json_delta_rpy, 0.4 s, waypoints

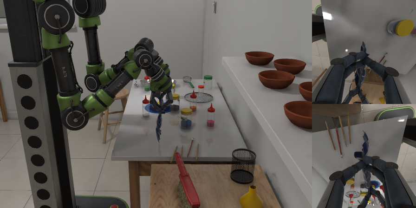R 433 -61 196, -2 18 -98, -100 2 2, 0, tips 0 -5 143, 12 6 144, -12 6 145. L 420 83 196, 1 -10 -100, 99 14 0, 0, tips 0 5 142, 12 -5 144, -12 -6 144. Base. Camera 507 -1347 728, -7 93 -37, 100 7 -1

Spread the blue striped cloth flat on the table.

{"right": {"position": {"x": 5.5, "y": -0.2, "z": 9.4}, "rotation": {"roll": 0.4, "pitch": -0.2, "yaw": -0.3}, "thumb": {"thumb_x": 0.0, "thumb_y": 16.0, "thumb_z": -9.2}, "index": {"index_x": 0.0, "index_y": -12.1, "index_z": -5.5}, "middle": {"middle_x": 0.0, "middle_y": -13.5, "middle_z": -6.6}}, "left": {"position": {"x": 4.5, "y": 1.8, "z": 8.9}, "rotation": {"roll": -0.1, "pitch": 0.0, "yaw": 0.5}, "thumb": {"thumb_x": 0.0, "thumb_y": -15.3, "thumb_z": -8.5}, "index": {"index_x": 0.0, "index_y": 11.8, "index_z": -5.8}, "middle": {"middle_x": 0.0, "middle_y": 12.2, "middle_z": -5.7}}, "base": {"forward": 0.0, "left": -0.1, "turn_left": 0.0}}
